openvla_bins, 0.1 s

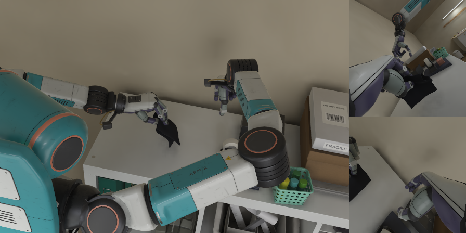R 142 -38 1364, -8 76 64, -5 -64 76, 54, tips 15 13 122, 24 82 123, 6 82 123, -9 32 78, -18 32 71. L -34 14 1390, 64 56 52, -77 52 38, 0, tips 16 -39 121, 25 -52 120, 6 -51 122, -8 -28 64, -17 -31 56. Camera 1004, 8 -76 -64

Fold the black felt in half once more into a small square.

128 128 128 128 128 128 149 128 128 128 128 128 128 128 128 128 128 128 128 128 128 128 129 131 131 128 128 128 0 128 128 128 128 128 128 128 128 128 128 128 128 128 128 128
